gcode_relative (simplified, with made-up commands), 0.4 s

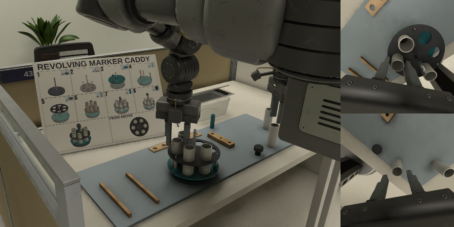R 359 -327 870, 0 0 -100, 76 -65 0, 45. L 472 23 860, 0 0 -100, -87 -50 0, 37. Base. Camera -41 581 1268, 64 -66 -39, -71 -70 3

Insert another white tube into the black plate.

T2 G91 G1 X-1.5 Y9.3 Z65.2 A-0.1 B-0.1 C1.0 S36.7
